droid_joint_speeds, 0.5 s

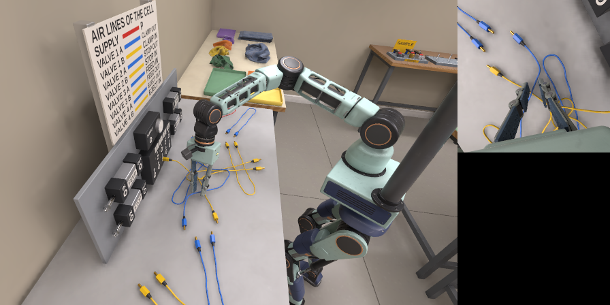R joints 1 77 78 88 -70 68 -27, 430 422 42, -7 19 -98, 94 34 0, 25. Torso joints 385. Base. Camera 3 850 692, 46 -63 -62, -76 -64 8

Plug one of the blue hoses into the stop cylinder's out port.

[-0.07, 0.11, 0.23, -0.17, 0.15, -0.07, -0.30, 0.82, 0.001, 0.000, 0.000, 0.000]
